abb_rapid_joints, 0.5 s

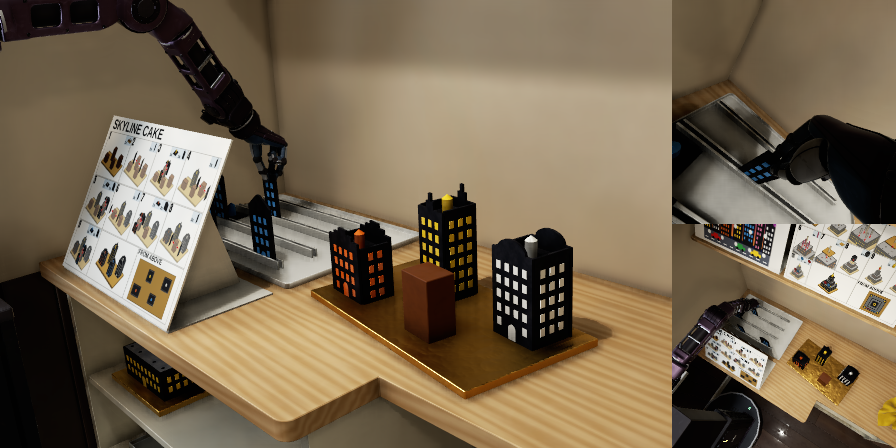R joints 29 98 -102 63 74 -13 94, 120 -746 106, 0 0 -100, 0 -100 0, 0, tips 13 31 105, 20 44 106, 6 45 105, -8 34 52, -18 33 47. Torso joints 772. Base. Camera -1155 106 486, 74 -59 -31, -64 -76 -8
MoveAbsJ [28.7,98.4,-101.9,62.9,74.1,-13.1,94.4], vmax, fine, tool0;
g_MoveTo 0.3;
Set_thumb [12.8,31.5,105.0];
Set_index [20.1,43.9,105.8];
Set_middle [5.6,44.9,105.2];
Set_ring [-8.4,33.6,52.0];
Set_little [-17.7,33.4,46.8];
Set_torso [771.5];
Set_base [0.0,0.0,0.0];

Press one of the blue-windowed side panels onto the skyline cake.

MoveAbsJ [29.2,106.5,-94.7,69.6,78.4,-21.6,89.3], vmax, fine, tool0;
g_MoveTo 0.0;
Set_thumb [13.6,38.6,102.4];
Set_index [19.1,38.9,104.2];
Set_middle [5.3,43.1,104.0];
Set_ring [-8.5,33.6,50.5];
Set_little [-17.6,33.4,46.1];
Set_base [-0.1,0.0,0.0];
